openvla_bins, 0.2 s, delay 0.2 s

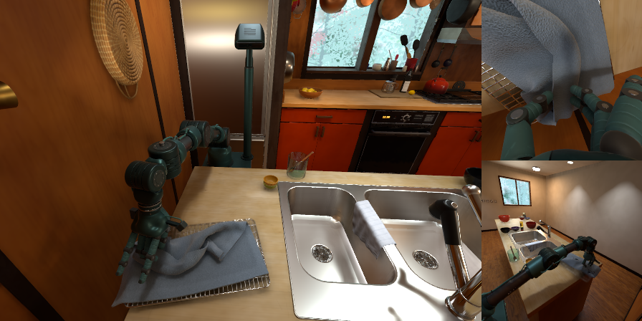R -253 267 644, -5 92 39, -29 36 -89, 28, tips 0 -24 145, 35 101 131, 12 22 147, -12 22 147, -35 102 130. Camera 1552, 0 -85 -52

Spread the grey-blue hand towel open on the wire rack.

128 131 130 128 128 128 56 128 128 128 128 128 128 128 128 128 128 128 128 128 128 128
